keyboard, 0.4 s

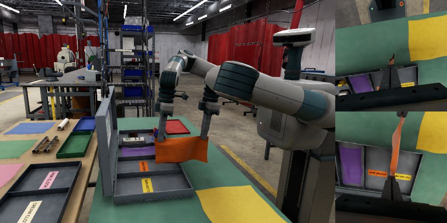R -25 349 908, -12 99 -2, 19 0 -98, 3. L 170 349 945, -12 99 -2, 18 0 -98, 2. Base. Camera 537, 0 24 97, 100 -2 0

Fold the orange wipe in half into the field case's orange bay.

R> a56 f1 s23 j2 L> a55 f3 s20 j2
